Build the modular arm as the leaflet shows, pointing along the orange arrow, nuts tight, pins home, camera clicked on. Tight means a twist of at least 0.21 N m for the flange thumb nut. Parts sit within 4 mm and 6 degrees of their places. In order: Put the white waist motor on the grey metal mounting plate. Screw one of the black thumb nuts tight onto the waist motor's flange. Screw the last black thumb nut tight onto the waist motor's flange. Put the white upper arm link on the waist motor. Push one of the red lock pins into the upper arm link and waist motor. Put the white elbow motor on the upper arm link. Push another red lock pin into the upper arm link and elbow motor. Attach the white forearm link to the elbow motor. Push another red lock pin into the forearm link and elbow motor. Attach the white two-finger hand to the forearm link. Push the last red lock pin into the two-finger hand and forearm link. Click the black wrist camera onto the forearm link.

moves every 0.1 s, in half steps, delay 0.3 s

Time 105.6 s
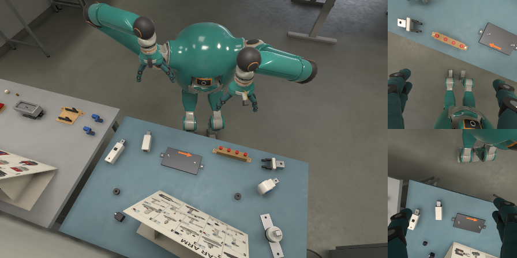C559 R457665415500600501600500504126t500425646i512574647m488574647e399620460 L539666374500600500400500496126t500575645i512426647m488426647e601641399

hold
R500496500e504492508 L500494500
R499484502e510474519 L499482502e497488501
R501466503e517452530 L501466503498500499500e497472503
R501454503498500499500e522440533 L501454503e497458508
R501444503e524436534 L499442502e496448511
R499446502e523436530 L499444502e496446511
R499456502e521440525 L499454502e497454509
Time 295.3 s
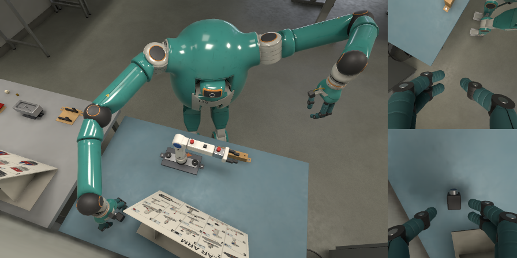C559 R418727286500600501550499587050t500466645i512533647m488533647e411654359 L617668372499600500478500598024t500521645i512480647m488480646e654619438

R499516502
R501532504497502501500
R501542503
R499540502e510514497
R500532500e512510496
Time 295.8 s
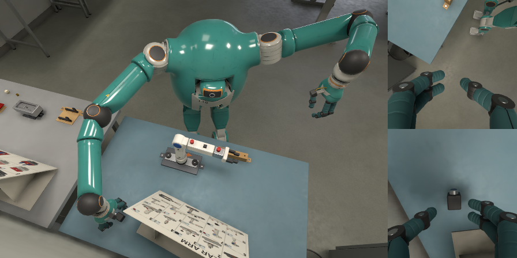C559 R418730287500600501550499586050t500466645i512533647m488533647e411655359 L617668373499600500478500598024t500521645i512480647m488480646e654619437

R501520498e508508496
R499514502
hold
hold
hold
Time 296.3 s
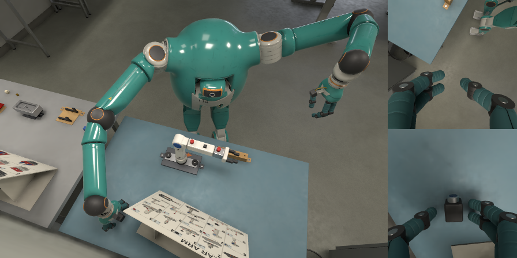C559 R418738287500600500551500586050t500466645i512533647m488533647e413658358 L617668373499600500478500598024t500521645i512480647m488480646e654619437

Rt500504500i500496500m500496500
Rt500512500i500488500m500488500
Rt500512500i500488500m500488500
Rt500512500i500488500m500488500
Rt500503499i500497499m500497499
Rt500512496i500490497m500490497
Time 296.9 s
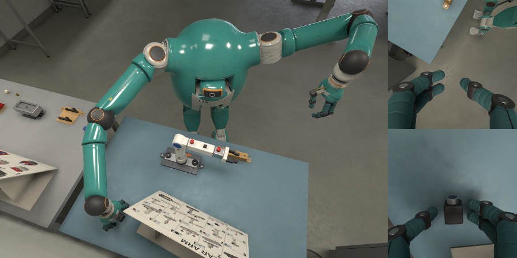C559 R418738287500600500551500586037t500473646i512527647m488527647e413658359 L617668373499600500478500598024t500521645i512480647m488480646e654619437

Rt500523490i500482493m500482493
Rt500530484i500476490m500476490
Rt500529485
Rt500529485i500476490m500476490
Rt500528486
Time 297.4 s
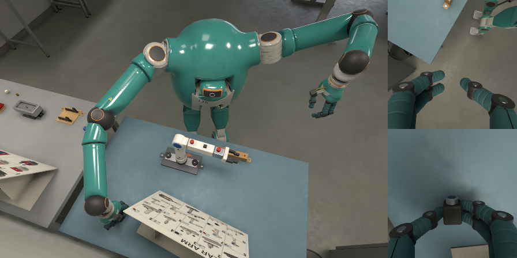C559 R418738287500600500551500586022t500480645i512520646m488520646e413658359 L617668373499600500478500598024t500521645i512480647m488480646e654619437

R500494500
R500484500
R500472500
R500466500
R501468498
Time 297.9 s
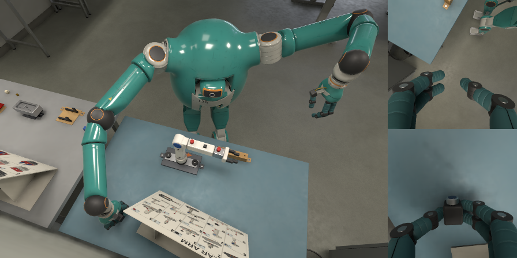C559 R418737287500600500551500586022t500481644i512520646m488520646e412657359 L617668373499600500478500598024t500521645i512480647m488480646e654619437

R500474500
R500484500
hold
hold
hold
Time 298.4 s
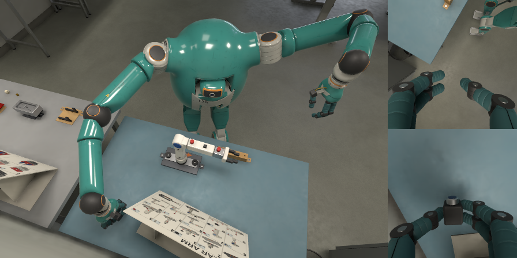C559 R418729287500600500551500586022t500481644i512520646m488520646e411654359 L617668373499600500478500598024t500521645i512480647m488480646e654619437

R509486512500510500500
R517470523500524500500
R526452535500538500500
R534440546503548499500
R542426555503558499500
R547420564500564500500e466446536
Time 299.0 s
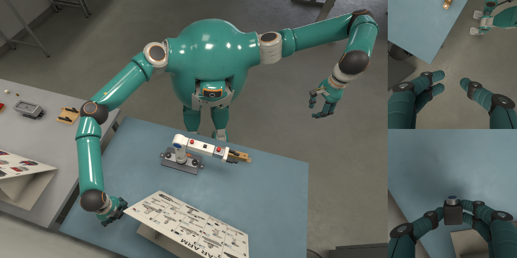C559 R420725290499600500561501579022t500481644i512520646m488520646e406649363 L617668373499600500478500598024t500521645i512480647m488480646e654619437

R552418568500568500500e470446536
R556420569503570499500e479454529
R563428567503570499500e489462519
R569432567503570499500
R574436571501570498500
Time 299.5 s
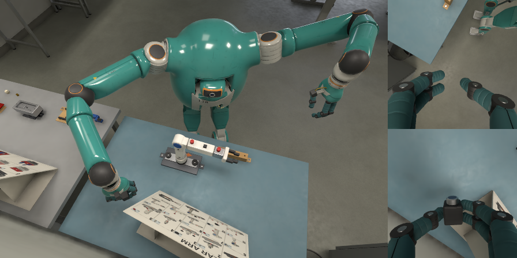C559 R432705306498600500594502534022t500481644i512520646m488520646e397636372 L617668373499600500478500598024t500521645i512480647m488480646e654619437

R574440571502570501500
R575438570502570501500
R575438570500570500500
R577440570500570500500
R581446572502570501500e527466478
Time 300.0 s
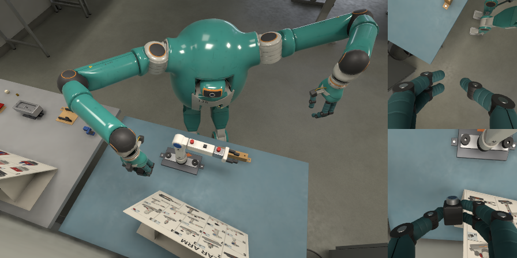C559 R450687325497600500595503470022t500481644i512520646m488520646e397629375 L617668373499600500478500598024t500521645i512480647m488480646e653619437

R588460570503572499500e539470467
R594474564500572500500e552476455
R602488547500574500500
R605498527500576500500
R606496494497578501500
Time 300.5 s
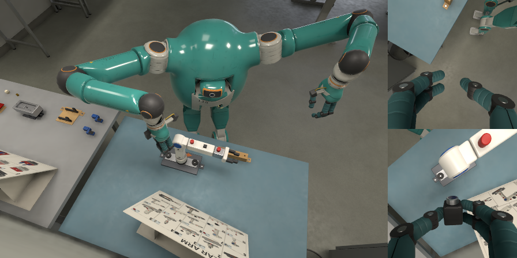C559 R472674344496600501558503418022t500481644i512520646m488520646e406621367 L617667373499600500478500598024t500521645i512480647m488480646e654619437

R603500469499576502500
R594502468499566502500
R581506482497552501500
R553516496496532499500 L500500500
R523524500499516497500
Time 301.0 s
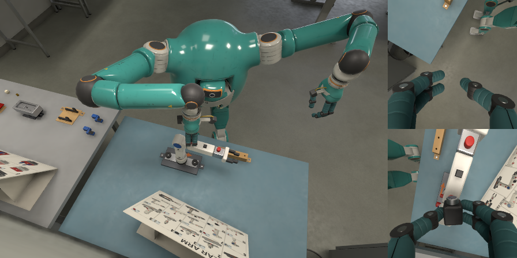C559 R499673345494600502493502400022t500481644i512520646m488520646e431618352 L617668373499600500478500598024t500521645i512480647m488480646e654619437

R504518499
hold
R500500500
Re501494503
hold
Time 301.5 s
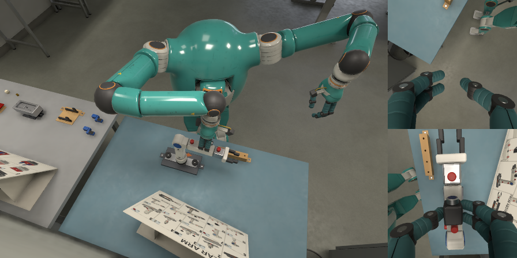C559 R509677344494600502472500404022t500481644i512520646m488520646e438619349 L617668372499600500478500598024t500521645i512480647m488480646e654619437

hold
hold
hold
R498504499497500501500
R497510501
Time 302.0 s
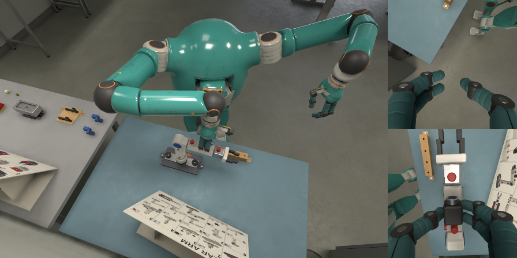C559 R509677344495600502472500404022t500481644i512520646m488520646e438618350 L617668372499600500478500598024t500521645i512480647m488480646e654619437

R497514501499500502500
R497512501499500502500
R498510499
R500508500
R500506500
